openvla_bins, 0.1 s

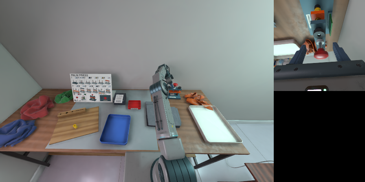R 365 -64 950, 57 63 52, 6 -67 74, 70. Base. Head 0 42. Camera 1554, 0 -74 -67

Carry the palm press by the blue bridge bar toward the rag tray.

128 128 128 128 128 128 162 128 128 128 128 128
